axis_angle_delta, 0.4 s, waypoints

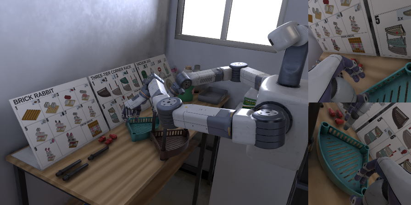R 621 -175 72, -1 0 -100, 86 51 0, 30, tips 15 24 124, 24 70 125, 6 69 125, -10 40 66, -22 39 59. L 697 3 91, 0 -1 -100, -70 -71 1, 30, tips 15 -24 125, 24 -70 126, 6 -69 125, -10 -40 66, -22 -39 60. Camera 32 1021 659, 44 -82 -36, -87 -49 6

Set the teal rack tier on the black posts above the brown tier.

right position: 0.0 0.0 0.0; thumb: 0.0 0.0 0.0; index: 0.0 0.0 0.0; middle: -0.1 0.0 0.0; ring: 0.0 0.0 0.0; little: 0.0 0.0 -0.1
left position: 0.2 0.1 -1.9; rotation: 0.99 -0.06 0.08 0.9; gripper: 3.1; thumb: 0.0 0.1 0.0; index: 0.0 -0.1 0.0; middle: 0.0 0.0 0.0; ring: 0.0 0.0 0.0; little: 0.0 0.0 0.0
